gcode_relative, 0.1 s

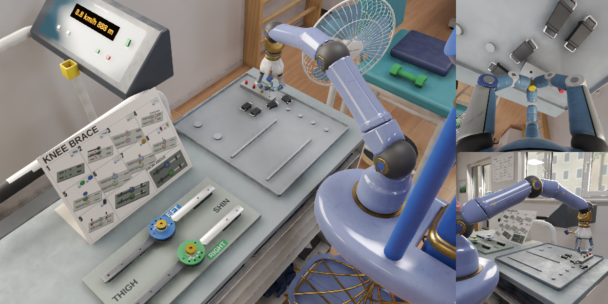R 633 -216 60, 0 0 -100, 100 0 0, 7, tips 0 -12 132, 10 6 132, -10 6 132. Base. Camera -129 949 1138, 44 -53 -72, -76 -65 1

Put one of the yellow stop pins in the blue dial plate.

G91 G1 X-0.9 Y1.9 Z1.4 A0.0 B0.0 C0.0 S0.0
